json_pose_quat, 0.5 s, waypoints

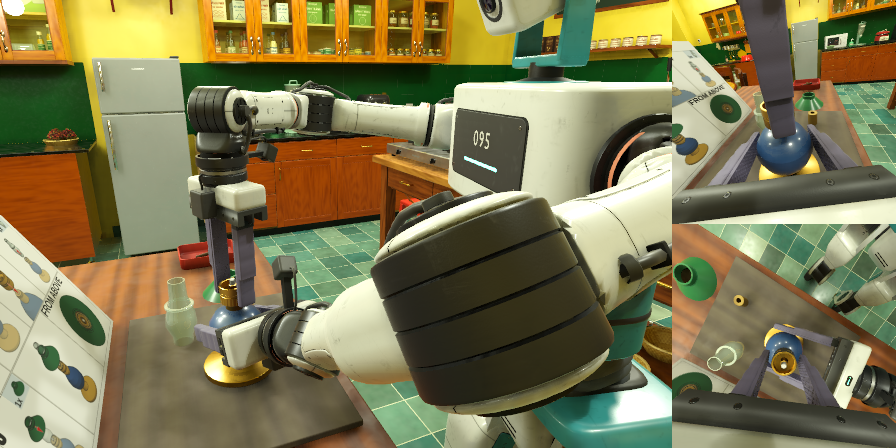R 492 -45 142, 0 0 -100, -61 79 0, 53. L 503 -63 77, 47 -81 -34, -86 -50 0, 85. Base. Camera 414 558 435, -12 -94 -31, -99 13 -1
{"right": {"position": [0.492, -0.045, 0.142], "rotation": [0.000, 0.321, -0.947, 0.000], "gripper": 0.053}, "left": {"position": [0.503, -0.063, 0.077], "rotation": [0.287, 0.711, -0.407, 0.497], "gripper": 0.085}, "base": [0.000, 0.000, 0.000]}

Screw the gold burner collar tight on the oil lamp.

{"right": {"position": [0.492, -0.046, 0.142], "rotation": [-0.001, 0.321, -0.947, 0.001], "gripper": 0.029}, "left": {"gripper": 0.076}}
